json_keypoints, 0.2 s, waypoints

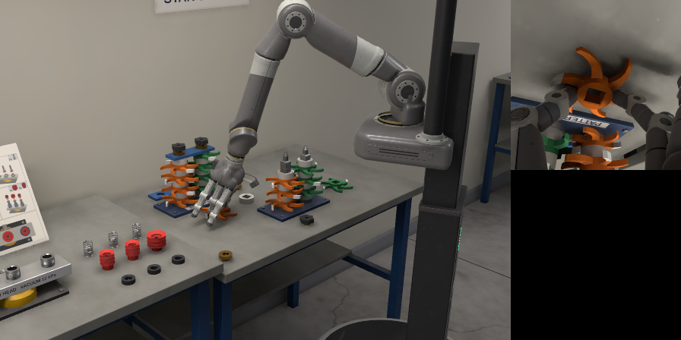R 600 160 30, 31 1 -95, 7 100 4, 43, tips 0 -36 175, 30 110 168, 0 30 177, -30 104 172. Base. Camera -224 1955 903, 34 -87 -35, -93 -36 1
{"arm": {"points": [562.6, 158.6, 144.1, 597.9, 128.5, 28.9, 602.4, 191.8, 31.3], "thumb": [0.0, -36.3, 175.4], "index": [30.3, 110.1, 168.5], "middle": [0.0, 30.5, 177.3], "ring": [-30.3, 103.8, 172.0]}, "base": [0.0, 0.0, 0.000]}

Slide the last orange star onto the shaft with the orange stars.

{"arm": {"points": [557.7, 163.5, 161.9, 593.5, 141.7, 47.1, 597.1, 187.7, 48.8], "thumb": [0.0, -28.0, 173.4], "index": [30.3, 104.1, 172.0], "middle": [0.0, 20.2, 174.8], "ring": [-30.3, 98.0, 174.6]}}
